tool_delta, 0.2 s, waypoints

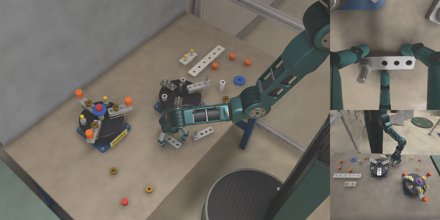R 35 1202 765, 0 100 -1, 33 -1 -94, 62, tips 0 -39 152, 34 19 152, -34 20 153. Camera 1221, 1 80 60, 100 -1 0

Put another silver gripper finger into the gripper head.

R500500500500500500498t500502500i498499500m502499500
